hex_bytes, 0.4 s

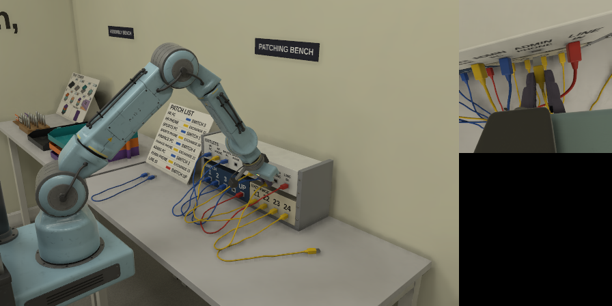R 117 544 1259, 42 83 36, 65 0 -76, 14. Base. Camera 1446, 0 33 94, 100 0 0

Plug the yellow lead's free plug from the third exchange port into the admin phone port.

89D813859800800800E39800800800
